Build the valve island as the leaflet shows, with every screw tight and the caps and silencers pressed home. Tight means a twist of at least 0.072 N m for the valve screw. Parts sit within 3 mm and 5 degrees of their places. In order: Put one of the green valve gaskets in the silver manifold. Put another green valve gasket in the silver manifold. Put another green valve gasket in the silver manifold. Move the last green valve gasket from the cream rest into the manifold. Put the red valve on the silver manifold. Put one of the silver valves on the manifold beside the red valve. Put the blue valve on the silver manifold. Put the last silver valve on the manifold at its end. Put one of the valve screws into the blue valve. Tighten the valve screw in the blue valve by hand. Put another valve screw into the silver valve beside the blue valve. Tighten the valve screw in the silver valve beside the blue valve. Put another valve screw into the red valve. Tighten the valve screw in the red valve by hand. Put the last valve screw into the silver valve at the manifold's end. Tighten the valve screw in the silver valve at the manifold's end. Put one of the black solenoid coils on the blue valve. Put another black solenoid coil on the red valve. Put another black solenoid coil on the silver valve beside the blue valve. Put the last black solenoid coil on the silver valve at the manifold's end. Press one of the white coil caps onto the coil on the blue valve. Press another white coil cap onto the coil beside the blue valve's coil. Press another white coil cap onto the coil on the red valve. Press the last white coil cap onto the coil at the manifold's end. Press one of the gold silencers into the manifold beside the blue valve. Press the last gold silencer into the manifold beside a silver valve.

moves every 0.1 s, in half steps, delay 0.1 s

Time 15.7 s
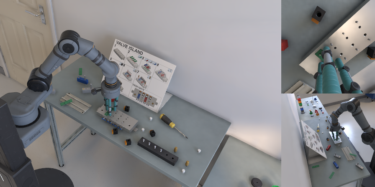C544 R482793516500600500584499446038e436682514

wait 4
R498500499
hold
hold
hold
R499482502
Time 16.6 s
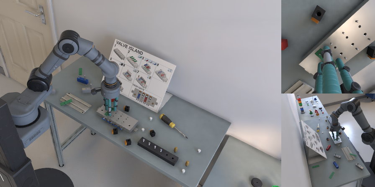C544 R482793516501600500584499446038e436682514

R498460506500498500504
R484446528500494500500
R467446554500490500500
R453462578500484500500
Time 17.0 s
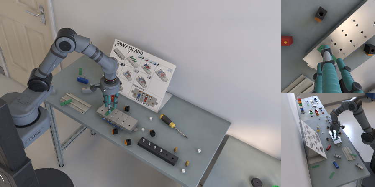C544 R480785518501600500585499448042e431679515

R446484590499480502500
R444498594499480502500
R444500596500480500500
R442500595502480501500
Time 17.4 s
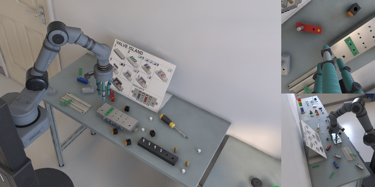C544 R469780536501600499591499459042e421676523

R442500595502478501500
R444500594500478500500
R444500596500480500500
R442500595502480501500
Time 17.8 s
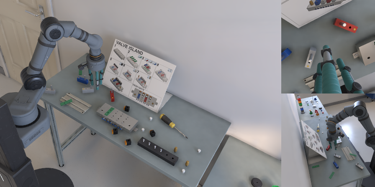C544 R455780560501600499597499476042e411677534

R444500596502480501500
R444500594502480501500
R444500596502478501500
R444502596502478501500
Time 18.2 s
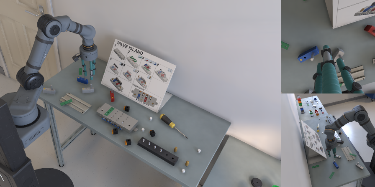C544 R443780581501600499600499492042e406680544

R444504594502480501500
R444512594502480501500e475534557
R449524587502480501500
R460544566502484501500
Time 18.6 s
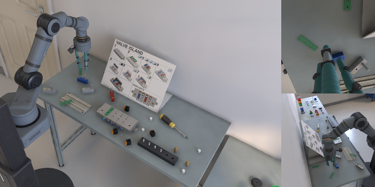C544 R432781599501600499600499505042e402685554

R476556542503490499500
R492550520503494499500
R498534506
R500516500
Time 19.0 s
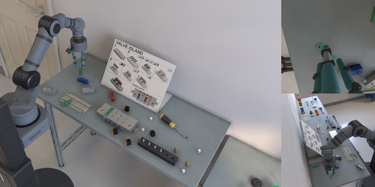C544 R426792609501600499599499514042e401693563

hold
hold
R501510498502500501500
R501520498
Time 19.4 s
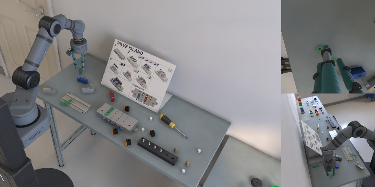C544 R426794609501600500599499514042e401693563

R501524498
R501524498
R501522498
R500516500
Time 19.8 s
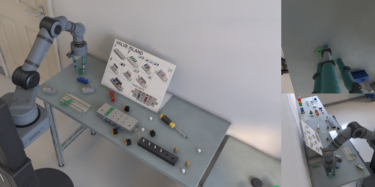C544 R426798609501600500599499514042e402695564

R502508501
R502504501500502500490
R502504501500502500484
R502504501500500500500
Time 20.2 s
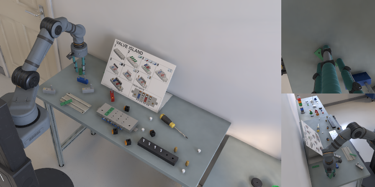C544 R426800609500600501599500514040e402696564

hold
hold
hold
R499502502500500500492
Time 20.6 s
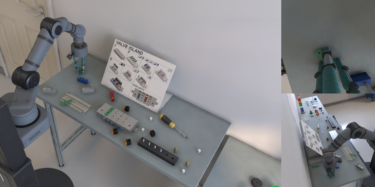C544 R426800609500600501599500514031e402696564

hold
hold
R500484500500500500504
R502464496
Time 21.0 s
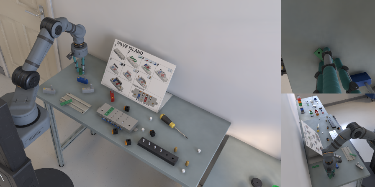C544 R426800609500600501599500514030e402696564

R509436489500504500500
R516420476500508500500
R532430453500514500500
R548450431497516501500
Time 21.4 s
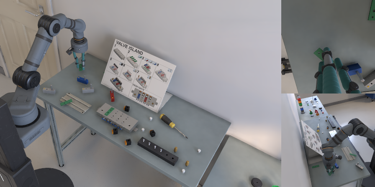C544 R428788607501600501599499511030e401689559

R557474418497518501500
R559492414497518501500
R560500412497518501500
R560500410497518501500
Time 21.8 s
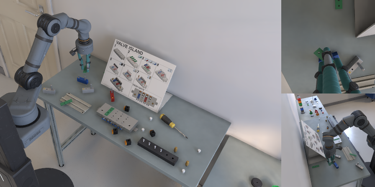C544 R439781590500600501600500498030e405682548

R560500410498518499500
R560500412498516499500
R560500412498516499500e527496461
R560500412500518500500e529498462
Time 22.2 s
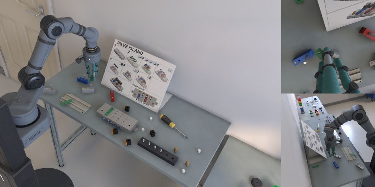C544 R452781571501600501599500485030e412679538

R560500412500518500500
R560500412498518499500
R562500413498518499500
R562500413498516499500
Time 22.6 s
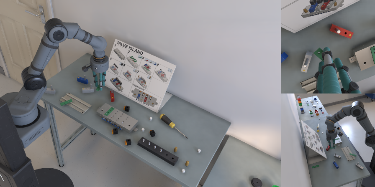C544 R465781551500600501596500472030e419678529

R562500413498516499500
R562500413500518500500
R560500412500518500500
R560502412498516499500
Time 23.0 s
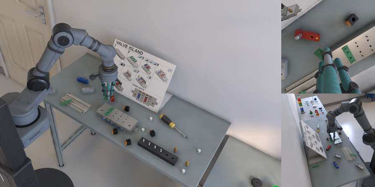C544 R479781532500600500592500460030e428679520

R560504412498516499500
R558508416500516500500
R548518431500512500500
R536528448499508497500
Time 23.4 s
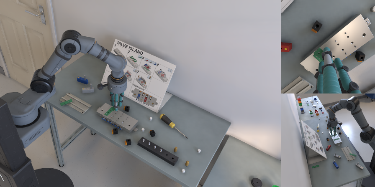C544 R492782513500600500586500449030e440681511

R520532472
R506526490
R501514498
hold
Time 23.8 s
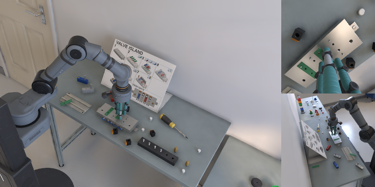C544 R497789505501600500584499446030e446685507

hold
R500502500
R498506499
R498508499
R498508499
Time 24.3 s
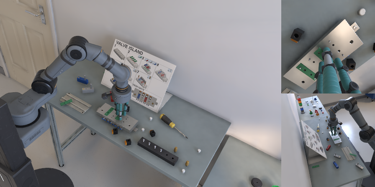C544 R497789505501600500584499446030e446685507

R500508500
R500510500
R500510500
R500510500
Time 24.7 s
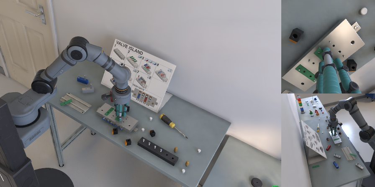C544 R497791505501600500584499446030e447685507

R500508500
hold
hold
R500502500500500500510
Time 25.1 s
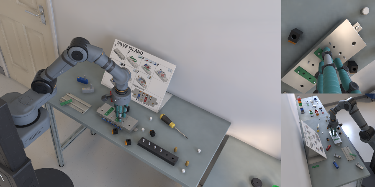C544 R497793505501600500584499446030e447686507

R500502500500500500507
hold
hold
hold
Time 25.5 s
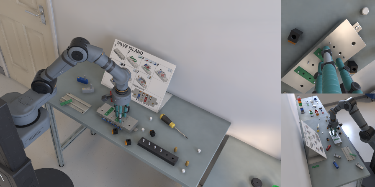C544 R497793505501600500584499446037e447686507

hold
R500482500
R496462505
R482446523500498500500
R466444547500494500500
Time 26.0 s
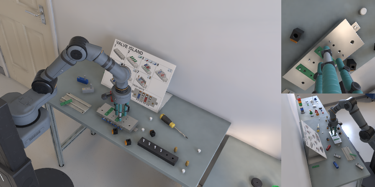C544 R496787506501600500584499446038e443683508

R450462570499486502500
R437486585499478502530
R433498589499470502500
R435500590500464500500e446494547
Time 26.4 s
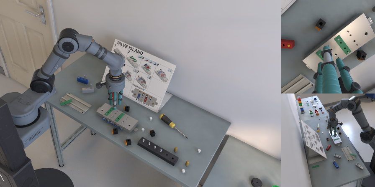C544 R484781522501600500590499457040e431678516

R433500589500460500500
R434500588500456500500
R436500588499454502500
R436500588501454503500
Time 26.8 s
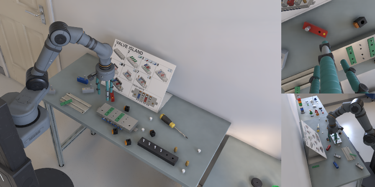C544 R472781539502600500599498483068e422677524

R433500589501454503500
R433500589500456500500
R436500588500462500500
R438500589502468501500
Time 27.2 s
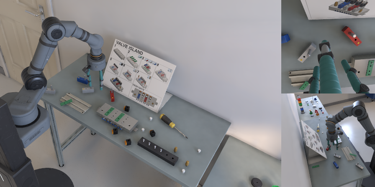C544 R457781558501600499598499518068e414677532

R444500594502474501500
R455502598502482501500
R475502604502490501500
R497504607
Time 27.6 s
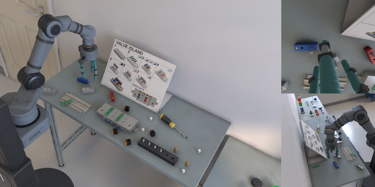C544 R445781579501600499593499537068e408679542

R526506601502500501500
R546510592
R554518578
R551526564
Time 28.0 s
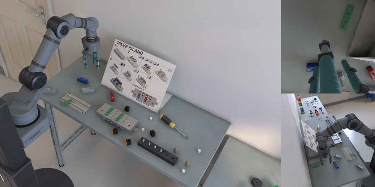C544 R450782603500600499592500538068e418694559

R547532549
R544534540
R541534532
R536530528
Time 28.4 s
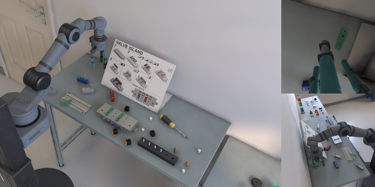C544 R459789613500600499592500538068e427708566

R530524523
R521518517
R511510509
hold
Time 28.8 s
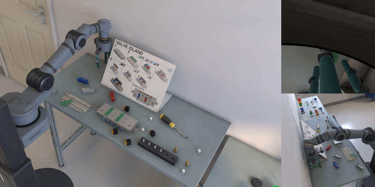C544 R463794617500600500592500538068e431715568

hold
R502500501
R502500501
hold
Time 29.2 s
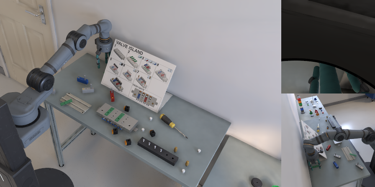C544 R464794618501600500592499538068e432716568

R500500500
R503508499
R505518498
R503524497500498500500
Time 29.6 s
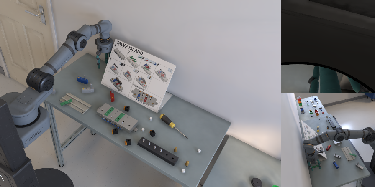C544 R465796617501600500592499538068e432717568

R501524498
R500520500
R500514500
R502508501
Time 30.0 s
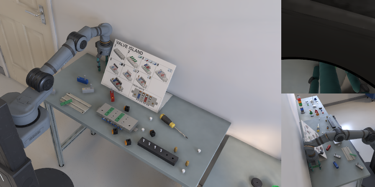C544 R465800617501600500592499539068e432718569

hold
hold
R500500500500500500460
R500500500500500500490
R500500500500500500460
